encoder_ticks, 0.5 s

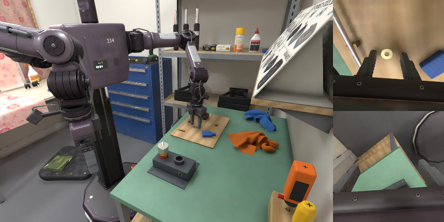R joints 125 54 -129 111 -74 15 -109, 451 -275 220, 0 0 -100, -95 31 0, 110. L joints 92 61 -124 103 -58 -6 28, 416 325 29, 0 0 -100, 98 -19 0, 44. Torso joints 733. Camera 873 -403 534, -61 66 -44, 74 67 -4
3475,2657,578,3314,1208,2221,806,110,3091,2747,637,3217,1389,1978,2370,44,733

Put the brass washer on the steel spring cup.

3475,2657,578,3314,1208,2221,806,110,3085,2744,637,3215,1394,1975,2372,44,733
